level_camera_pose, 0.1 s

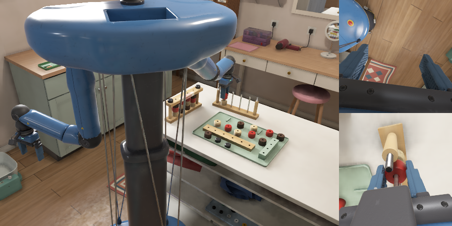R 359 882 1679, 0 100 0, 57 0 82, 38. L -623 904 1103, 0 100 0, -90 0 43, 94. Base. Camera 1768, 1 52 86, 100 -2 0
R590720670500600500557500582038 L344726526500600500410500543094 B500500500

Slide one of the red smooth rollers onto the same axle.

R590724670500600500557500582000
